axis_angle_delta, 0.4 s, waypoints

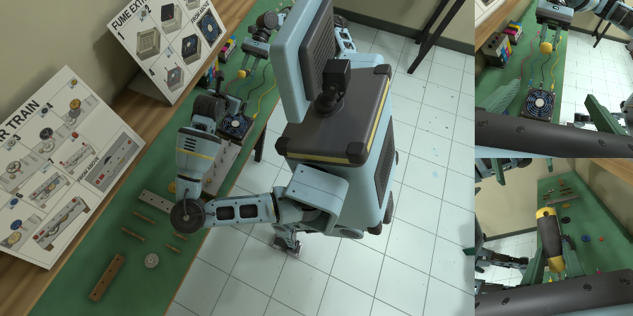R 457 -194 1053, 0 87 -50, 100 0 1, 30. L 421 -2 1118, 1 -80 -60, -100 -1 -1, 110. Base. Camera 119 595 1892, 21 -43 -88, -90 -43 0

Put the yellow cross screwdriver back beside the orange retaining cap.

right position: 0.0 0.0 0.0; gripper: 0.0
left position: -1.6 4.3 0.2; rotation: 0.62 0.48 -0.63 1.1
base: 0.0 0.0 0.0
